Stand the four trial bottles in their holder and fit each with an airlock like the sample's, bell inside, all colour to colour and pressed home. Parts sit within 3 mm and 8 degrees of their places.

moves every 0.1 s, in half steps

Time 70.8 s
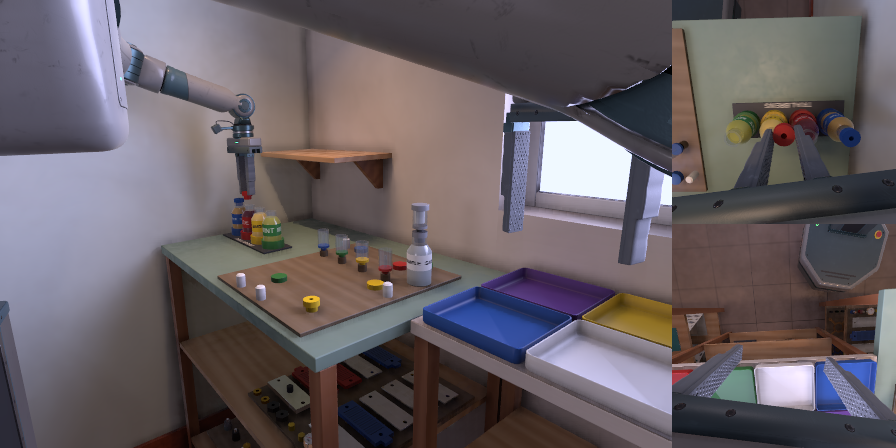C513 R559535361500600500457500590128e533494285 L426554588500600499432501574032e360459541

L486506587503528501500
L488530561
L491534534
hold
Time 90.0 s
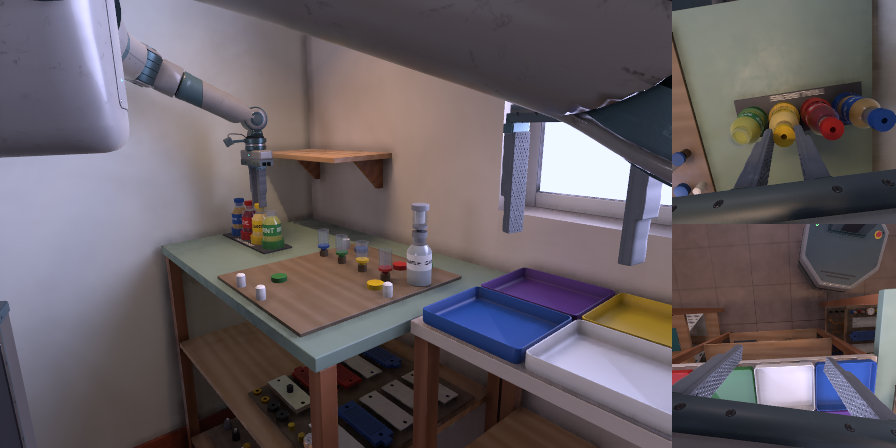C513 R559535361500600500457500590128e533495285 L436564584500600500439500579033e370460543

hold
hold
L501494497
L501498497
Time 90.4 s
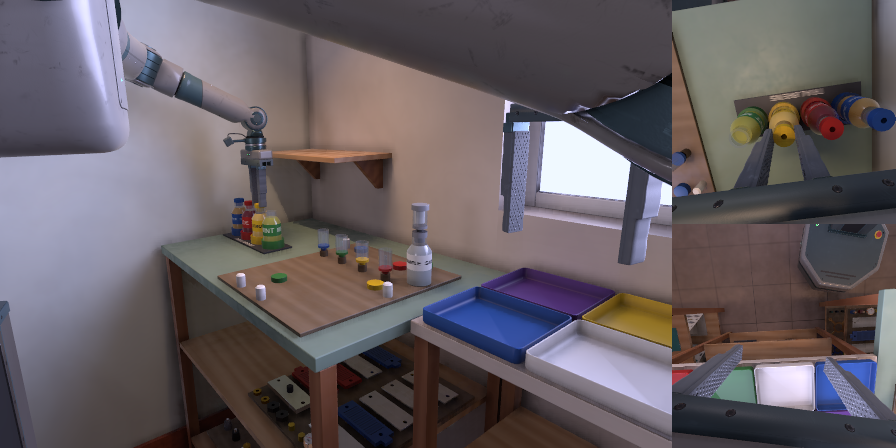C513 R559535361500600500457500590128e533495285 L436563584500600500439500579033e370460543

hold
L499498498502500499517
hold
hold
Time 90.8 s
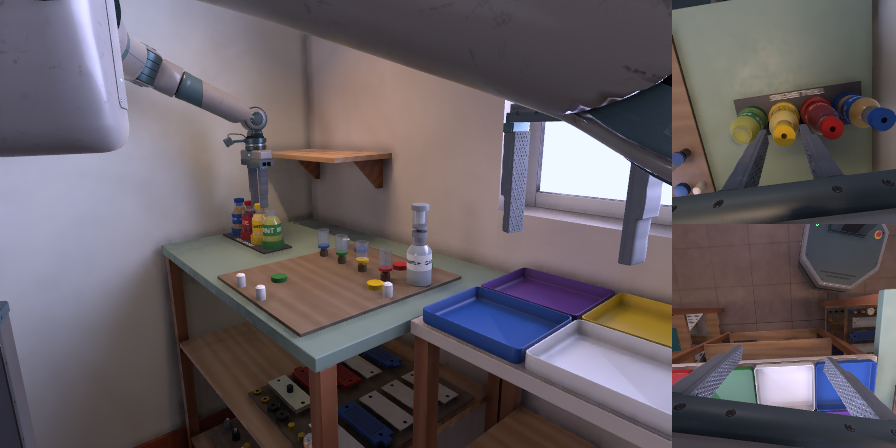C513 R559535361500600500457500590128e533495285 L436564584500600500439500579050e370460543

L498498496500500500500
hold
hold
hold
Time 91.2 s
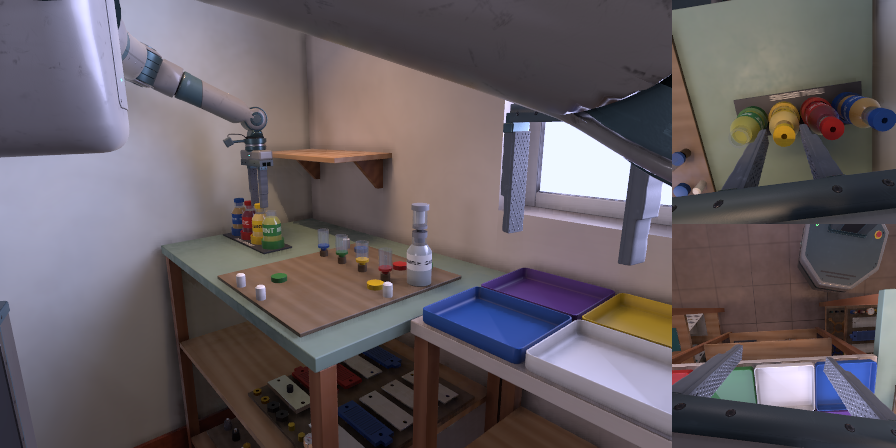C513 R559535361500600500457500590128e533495285 L436564584500600500439500579050e370460543

L501466497
L503434494
L516412480
L533412457500502500500
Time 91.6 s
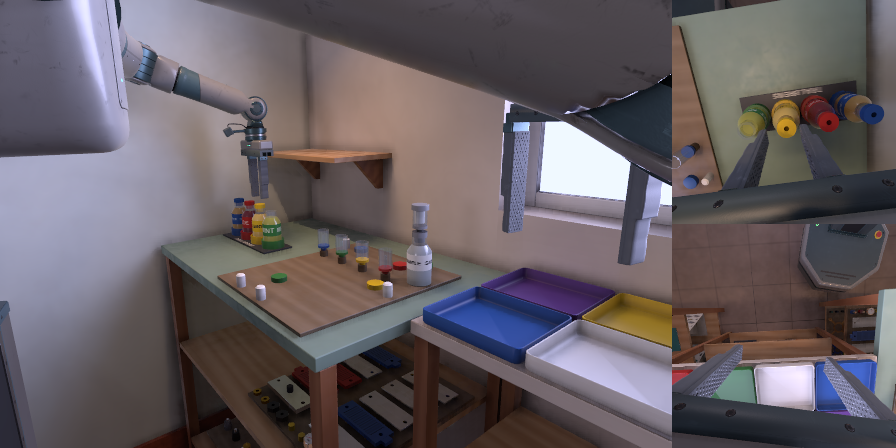C513 R559535361500600500457500590128e533495285 L437554583501600500439500579050e367458543

L561436432500506500500
Re503500505 L585462413500508500504e546484509
L599486398501510502500
L603494393501510502497
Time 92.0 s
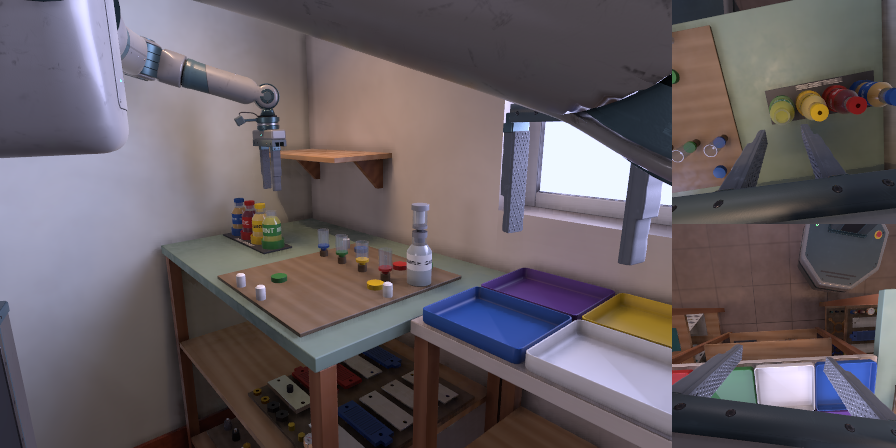C513 R559535361500600500457500590128e533495285 L451549570500600501443499582054e371456544

L605498392498508501500
L610500392497508499500
L612500396499508498500e609486507
L614500399499510498500
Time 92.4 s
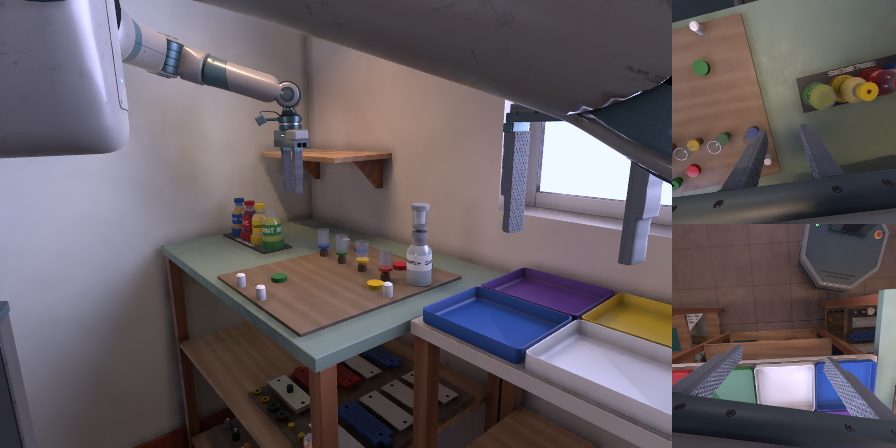C513 R559535361500600500457500590128e533495285 L468549553500600501447500585051e386455545

L616498404500510500500
L618498408500510500500
L622502410500508500500
L624504414499508498504e634500479
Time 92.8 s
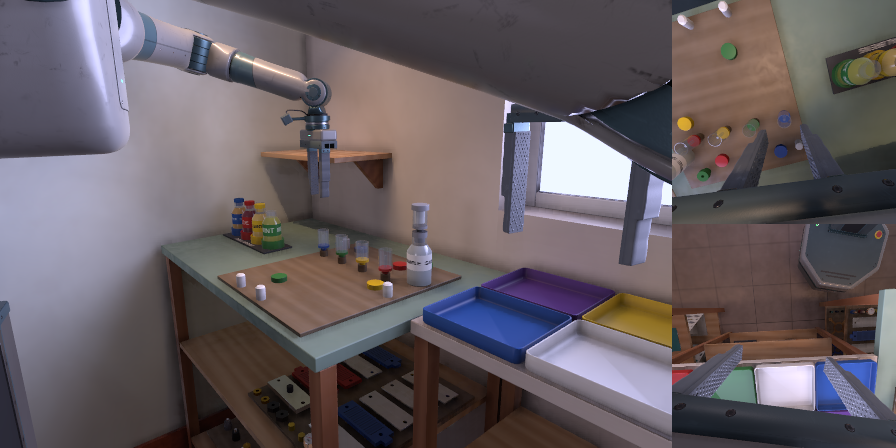C513 R559535361500600500457500590128e533495285 L488549539499600501451499587051e405453545

L625500416499508498500e635498472
L627496419499510498497e637498464
L626496418499510498500
L625498416499510498500
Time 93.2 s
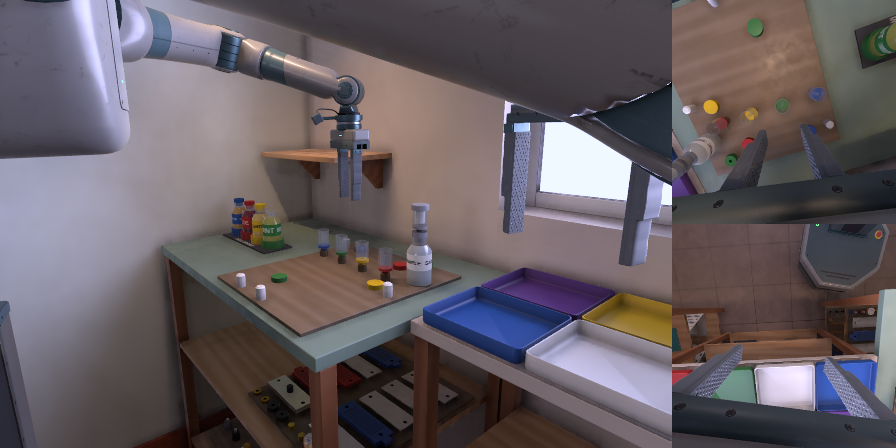C513 R559535361500600500457500590128e533495285 L509549526500600500456500590052e427453540

L628500417502508499500
L630500420502508499500e634510432
L630498425501508497500
L628496430499510498500
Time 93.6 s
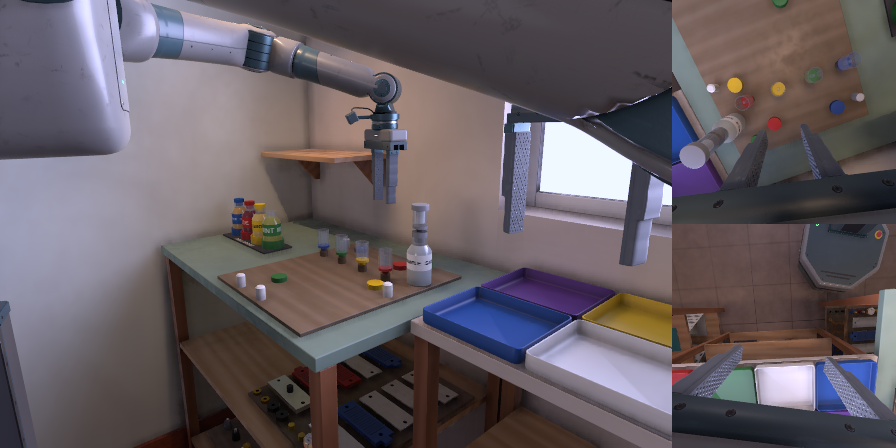C513 R559535361500600500457500590128e533495285 L530550513500600500460500592052e448454530

L627498433499510498505
L621506438502510499500
L599542448501508497496
L573584462e580568417
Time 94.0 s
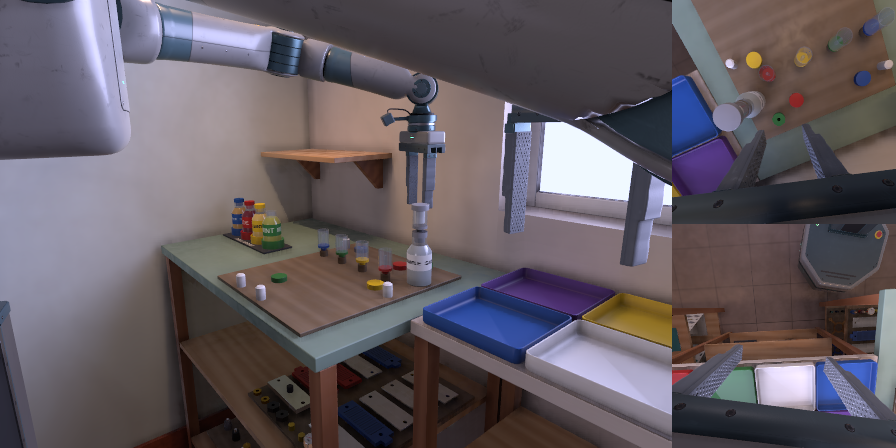C513 R559535361500600500457500590128e533495285 L547551504499600500464500593057e466459516

L541620480e557584433
L519634489e544592442
L505626497e529588452
L499606498
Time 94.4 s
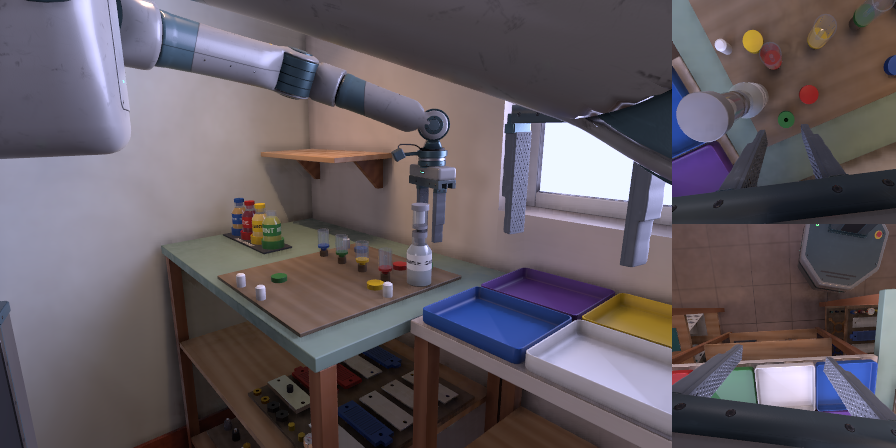C513 R559535361500600500457500590128e533495284 L553573501499600500465500594053e474472506

L496568502
L496536500
hold
hold
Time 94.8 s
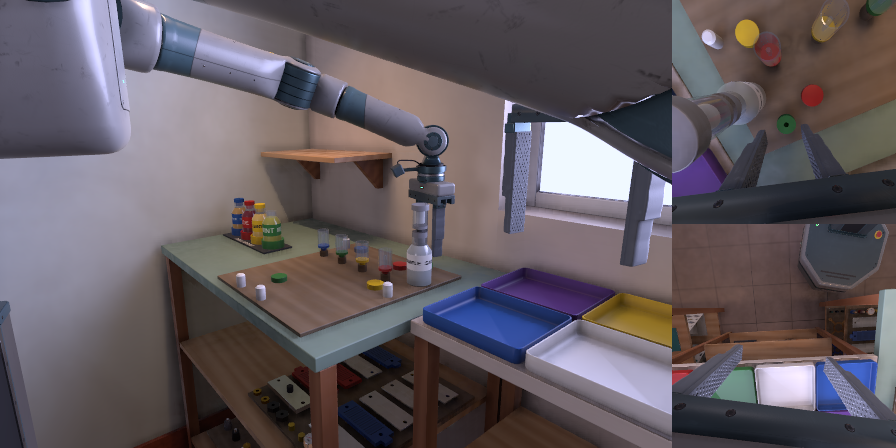C513 R559535361500600500457500590128e533495284 L553580501500600500465500594053e474478504

L496500500500500500500
hold
hold
hold
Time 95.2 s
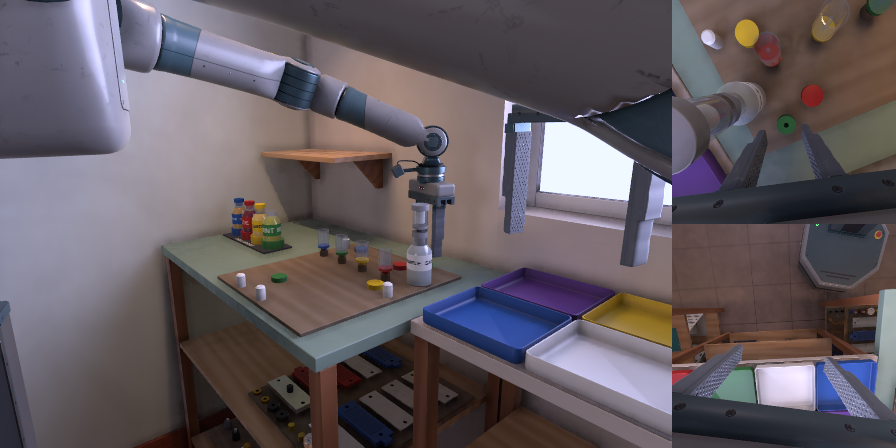C513 R559535361500600500457500590128e533495284 L553580501500600500465500594053e474478504

hold
hold
L495498503
hold
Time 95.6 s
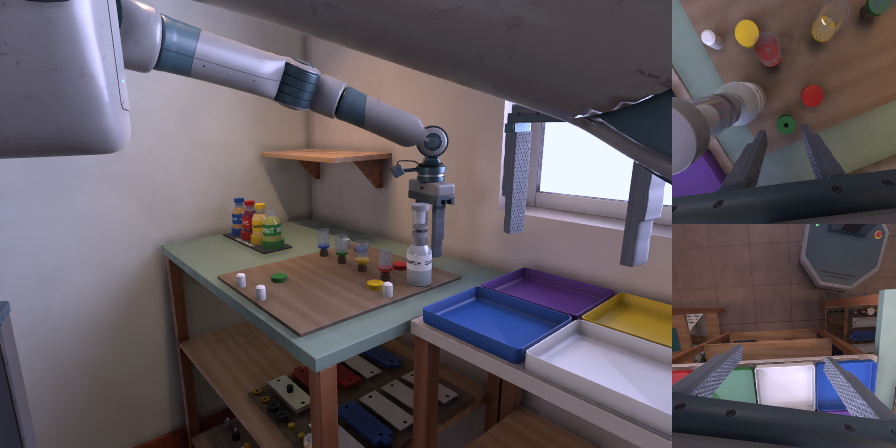C513 R559535361500600500457500590128e533495284 L553580501500600500465500594053e474478504

hold
hold
hold
L495516503
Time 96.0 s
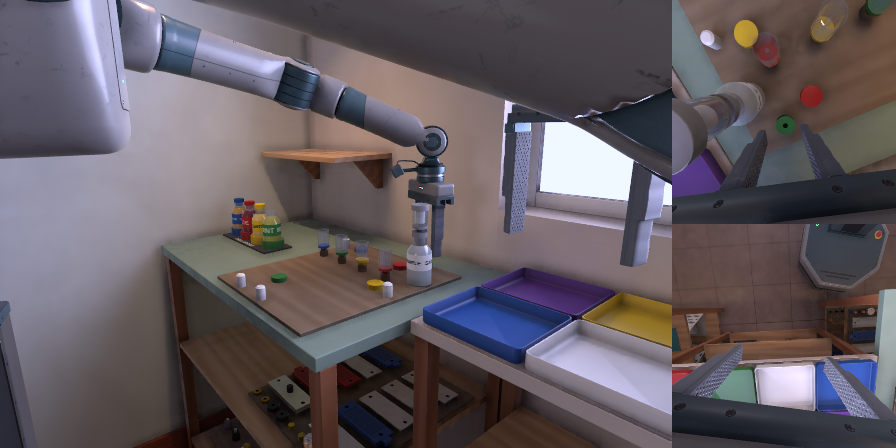C513 R559535361500600500457500590128e533495284 L553580502500600500465500594053e474478504

L494534506
L494546506
L496542505
L496528502
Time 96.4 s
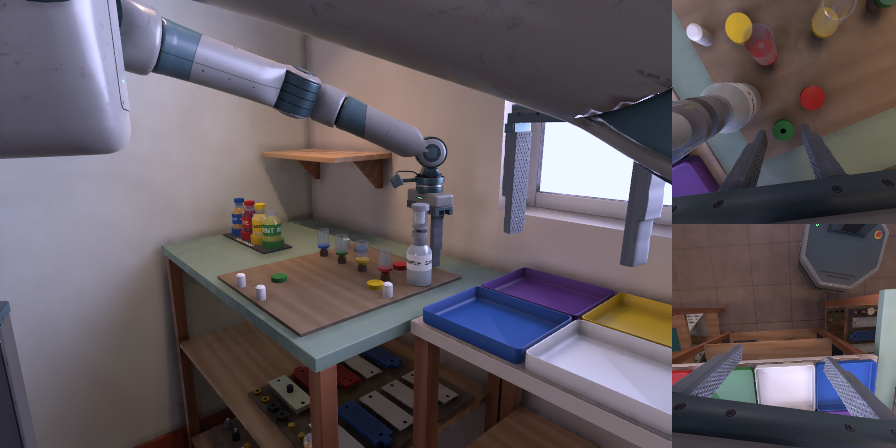C513 R559535361500600500457500590128e533495284 L552587502500600500465500594053e475483502

L496514500
hold
hold
hold
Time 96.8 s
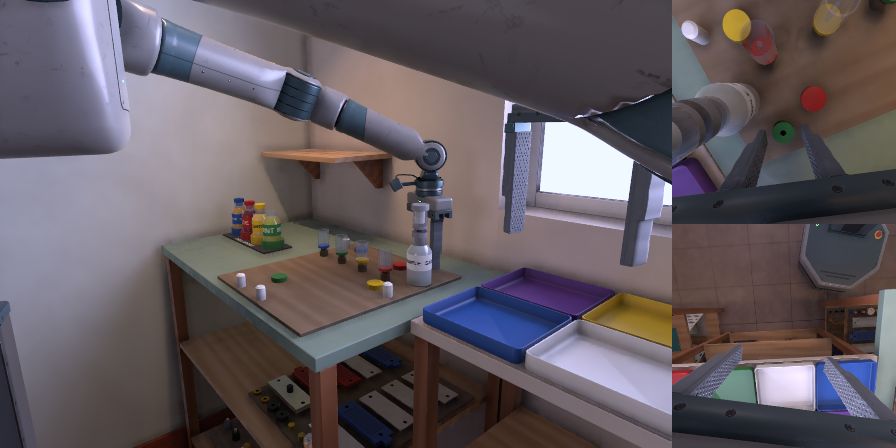C513 R559535361500600500457500590128e533495284 L552588502500600500465500594053e475484501

L496498502500500500474
hold
hold
hold
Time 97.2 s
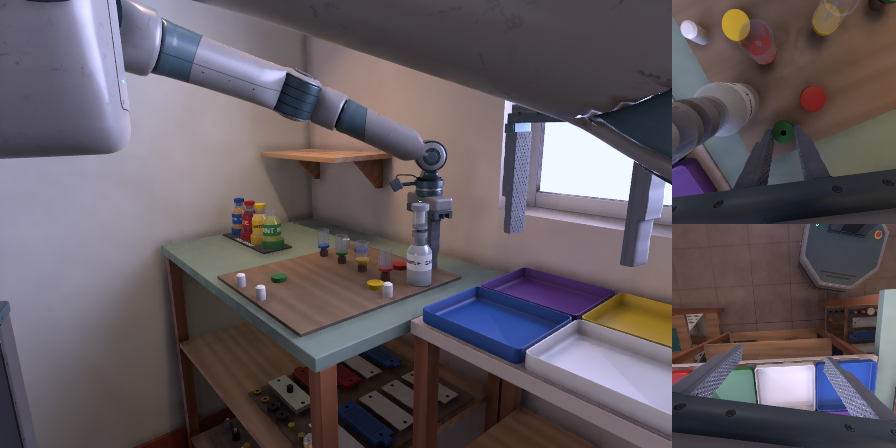C513 R559535361500600500457500590128e533495284 L552588503500600500465500594033e475484501

hold
hold
L496466500
L496432500
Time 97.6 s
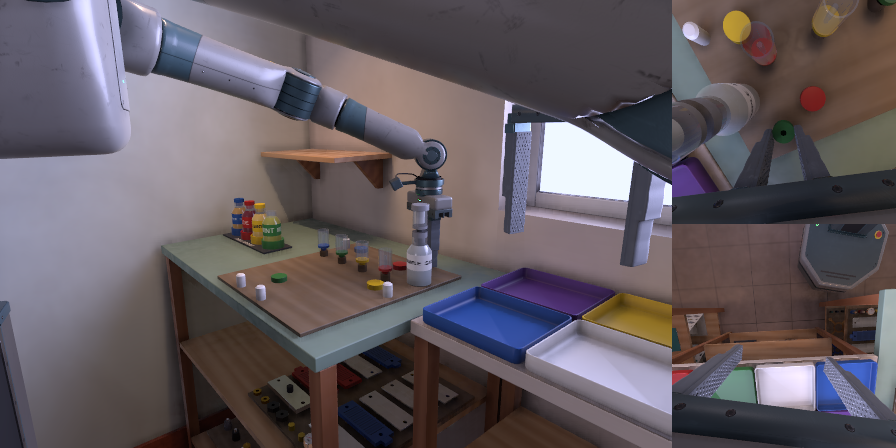C513 R559535361500600500457500590128e533495284 L552586503500600500465500594033e474484501

L493398499e491432534
L489382497e486420537
L480378502e479416541
L467384507
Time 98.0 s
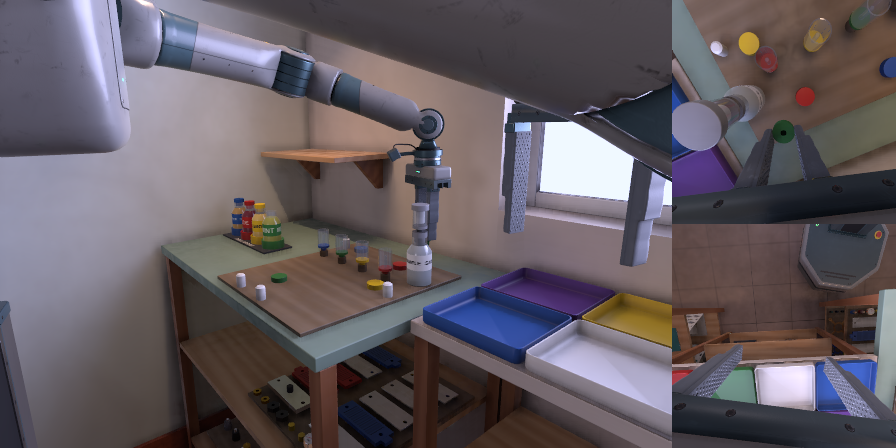C513 R559535361500600500457500590128e533494284 L551568503501600501465500594033e471471509

L439408517498496501500
L409436529498494501500
L386462542498490501500
L373476551498490501500e396466582
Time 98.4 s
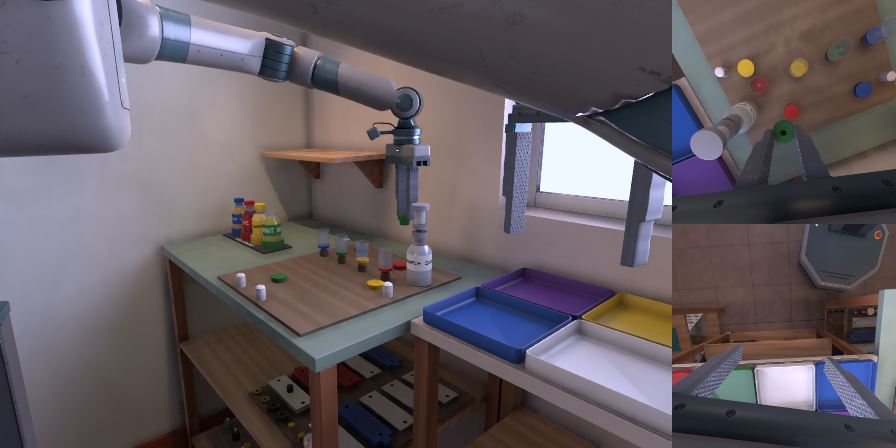C513 R559535361500600500457500590128e533494284 L537558507501600501462500592033e460461521

Re502506508 L364488560499490503500
L358492566499490503500
L355496568499490503500e375486571
L357492567498490501500e371484559
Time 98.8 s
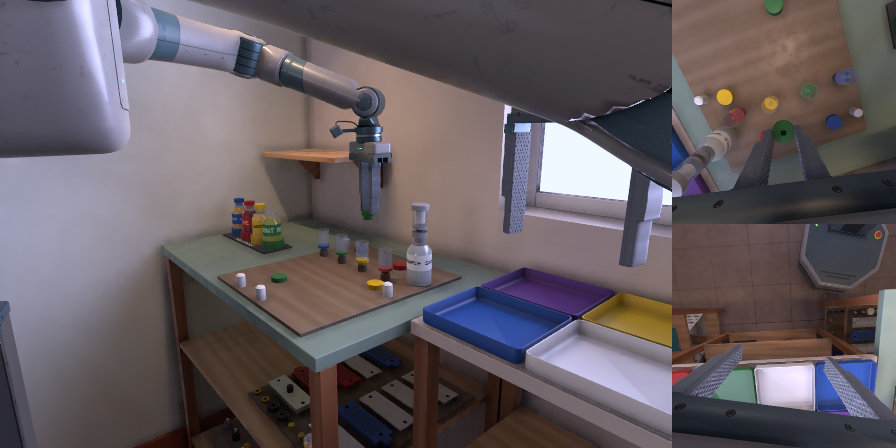C513 R559535361500600500457500590128e533495285 L518557517501600501458500591033e440457534

L361490567498490501500
L366490568500490500500
L373490572501488502500
L374492578501488502500
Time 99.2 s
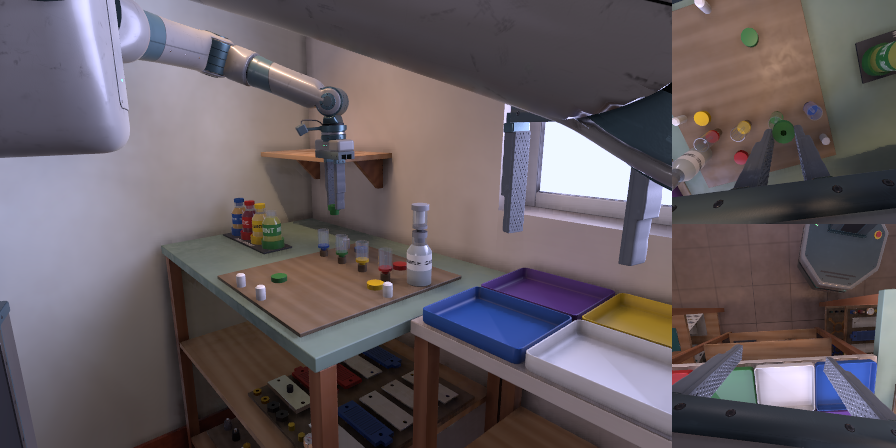C513 R559535361500600500457500590128e533495285 L494555530501600501451500587033e418455542

L377496583499490503500e384498520
L381496588498490501500
L382494589500490500500
L382490589500490500500
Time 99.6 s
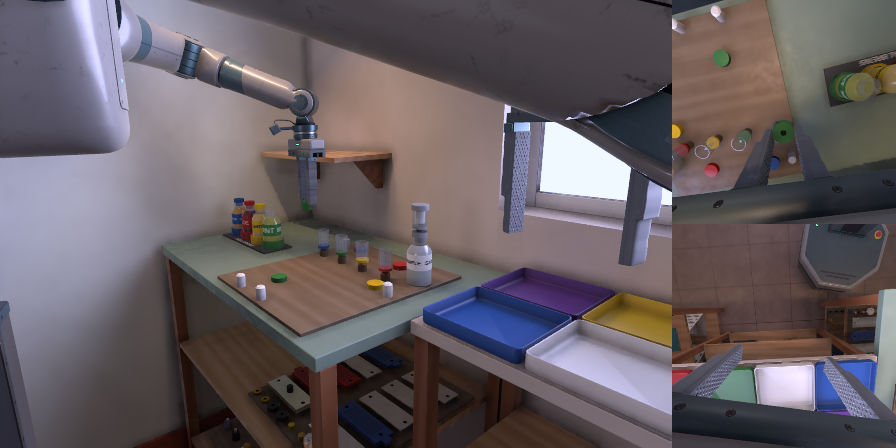C513 R559535361500600500457500590128e533495285 L475555544501600500447500585033e398455545

L383488591501490502500
L387486594501490502500
L390488594501488502500
L393494593500490500500e417504491
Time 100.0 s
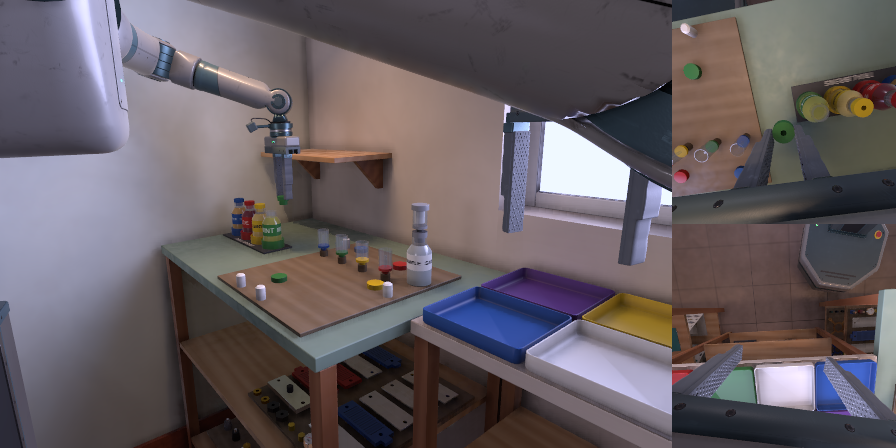C513 R559535361500600500457500590128e533495285 L457553559500600500442500581033e380457545

L412512578500492500500e443506492
L437530560503494501500e474504498
L464530534503496501500
hold
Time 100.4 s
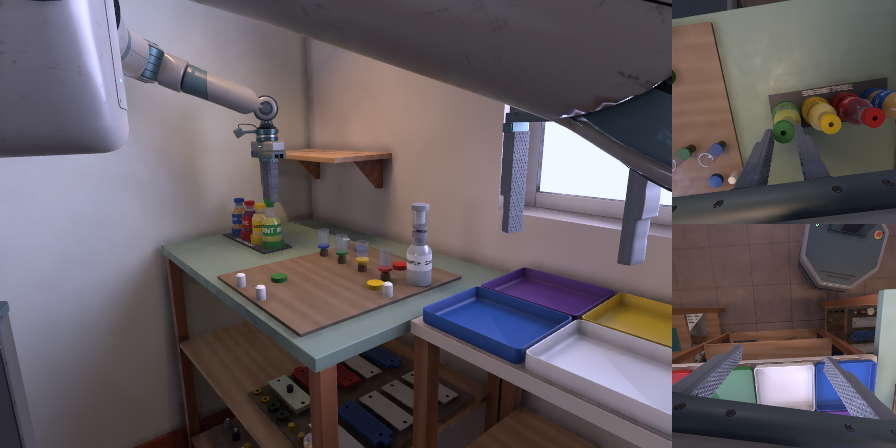C513 R558535361500600500457500590128e533495285 L447557568500600500439500579033e372457544

hold
L497498499
hold
hold
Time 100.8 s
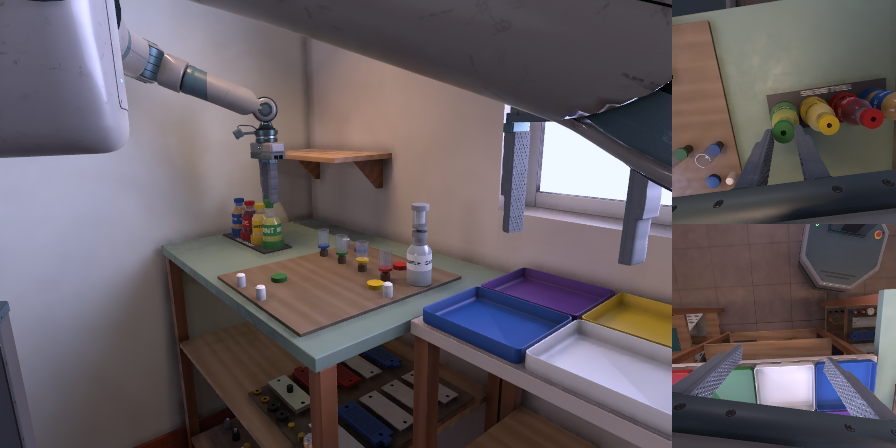C513 R559535361500600500457500590128e533495285 L447558569500600500439500579033e372457544

hold
L501498497
L503498496
hold
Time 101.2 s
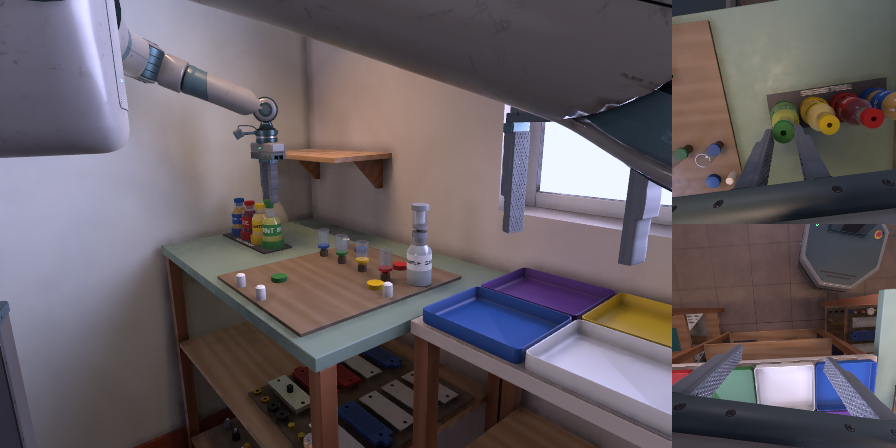C513 R559535361500600500457500590128e533495285 L447558569500600500439500579033e372457544

L502496495
hold
hold
hold
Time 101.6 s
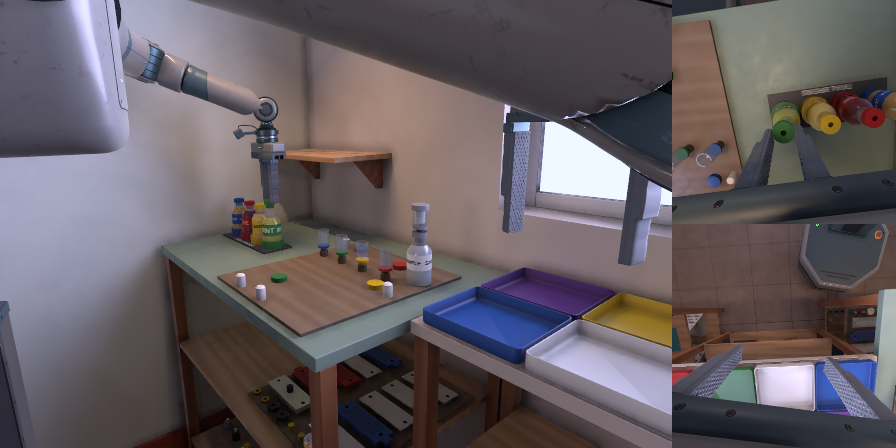C513 R559535361500600500457500590128e533495285 L447558569500600500439500579033e372457544

L499498498
L499500503
L499504507
L499508510
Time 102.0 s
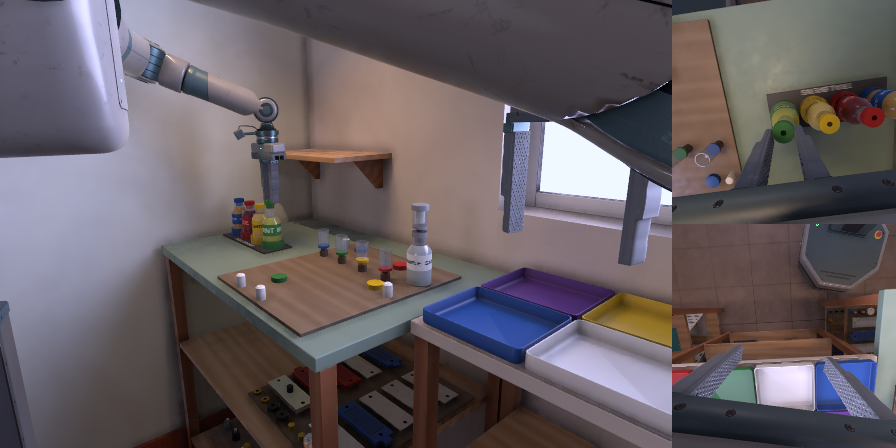C513 R559535361500600500457500590128e533495285 L447558570500600500439500579033e373457544

L499512507
L499512503
hold
hold
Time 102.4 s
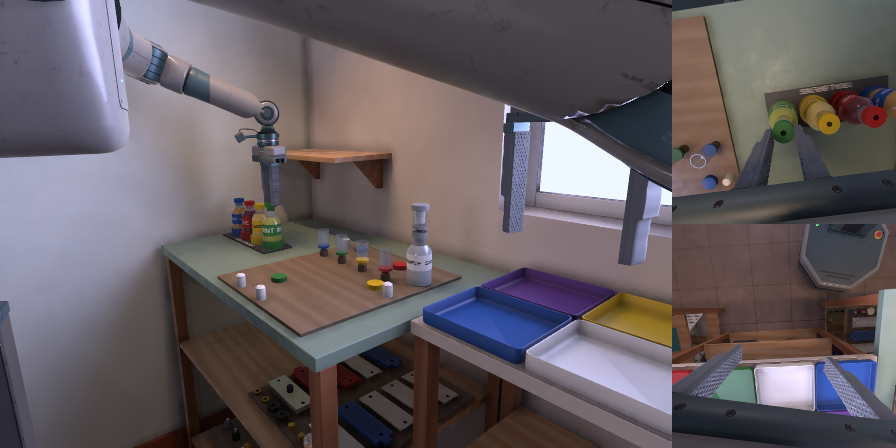C513 R559535361500600500457500590128e533495285 L448560571500600500439500579033e374458544

hold
hold
L499498498
L500498500
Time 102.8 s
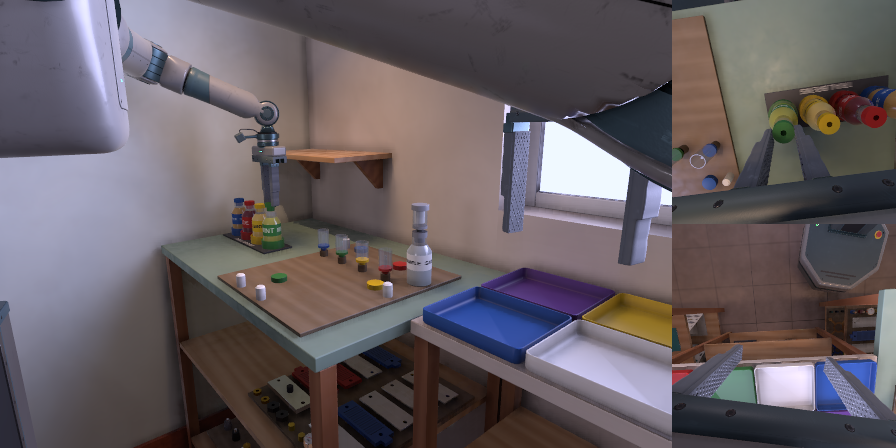C513 R559535361500600500457500590128e533495285 L447560571500600500439500579033e374458544

L500500500
L500504500
hold
hold
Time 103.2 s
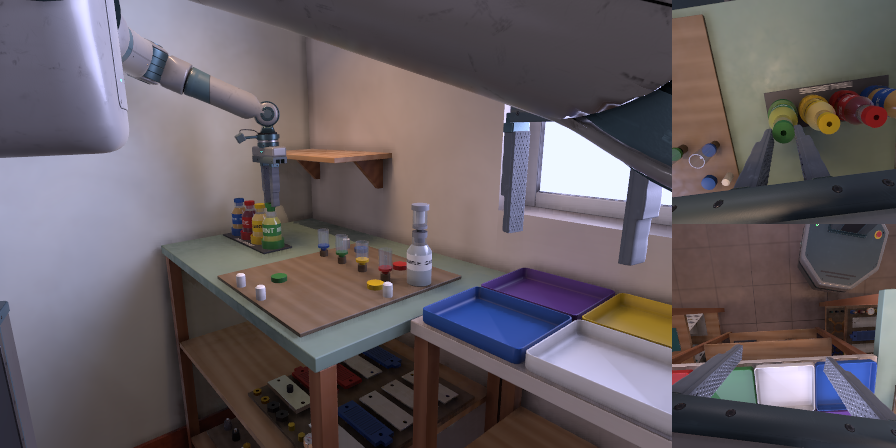C513 R559535361500600500457500590128e533495285 L448561571500600500439500579033e374458544

hold
hold
L498498501
L498494501
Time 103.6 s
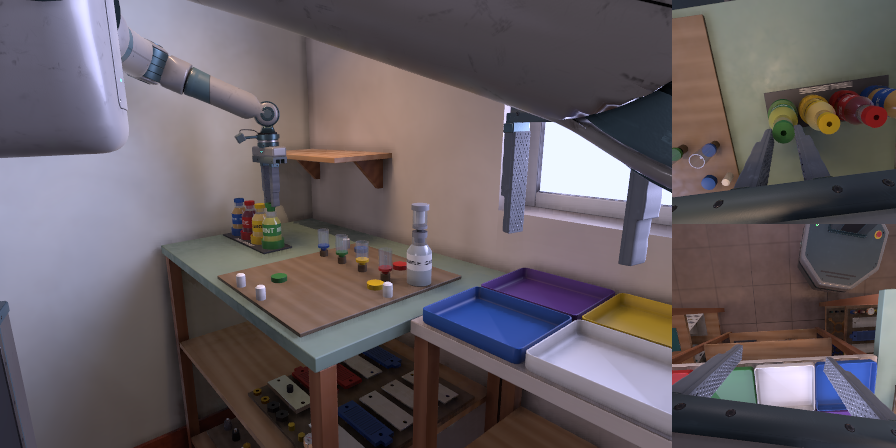C513 R559535361500600500457500590128e533495285 L448561571500600500439500579033e374458544

hold
L499494498
L498494496
hold
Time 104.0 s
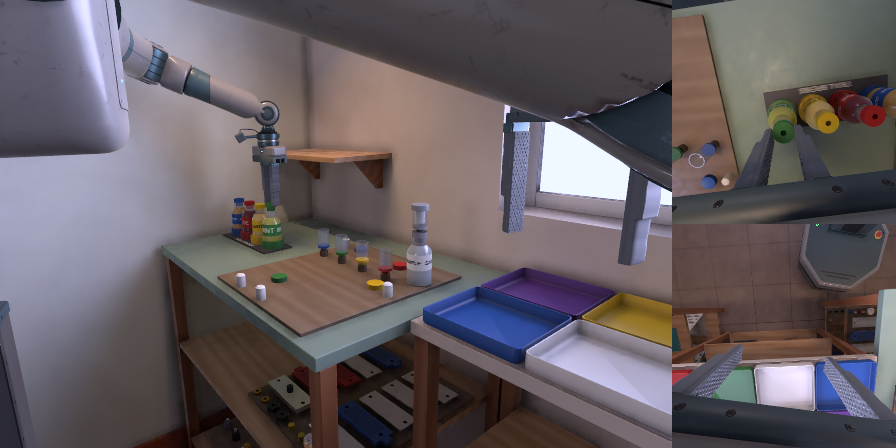C513 R559535361500600500457500590128e533495285 L448560571500600500439500579033e374458544

hold
hold
L500498496
L499498494
